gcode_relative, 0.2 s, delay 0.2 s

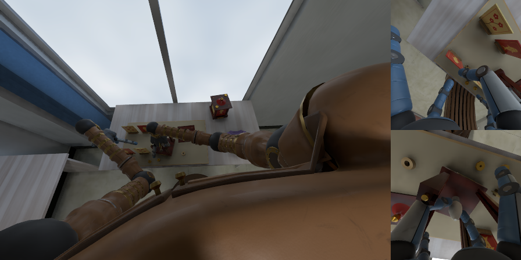R 527 98 839, 0 0 -100, 75 66 0, 32, tips 0 -26 179, 122 0 174, 0 26 178, -129 0 171. L 576 397 970, 0 0 -100, 95 -31 0, 24, tips 0 22 179, 145 0 158, 0 -21 179, -145 0 158. Camera 95 -20 1846, 41 -15 -90, -35 -94 0

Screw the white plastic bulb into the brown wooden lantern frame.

T1 G91 G1 X-0.6 Y-0.1 Z0.1 A-0.1 B0.0 C12.1 S36.2
T1 M100 (ring) -1.3 0.0 -0.7
T2 G91 G1 X0.0 Y0.0 Z0.0 A0.0 B0.0 C0.0 S23.0
